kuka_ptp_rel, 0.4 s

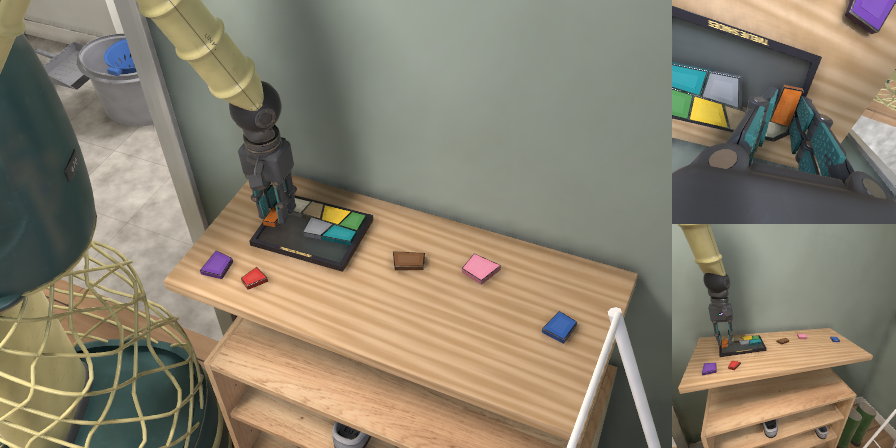R joints 148 -14 25 124 -6 -22 144, 544 29 46, 0 0 -100, -93 36 0, 28. Torso joints 631. Base. Camera 840 -1040 1076, -12 70 -71, 99 8 -10

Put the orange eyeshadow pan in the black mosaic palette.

PTP_REL {A1 -0.27, A2 -0.15, A3 -0.10, A4 0.00, A5 0.05, A6 0.30, A7 -0.05}
GRIP(25.2)
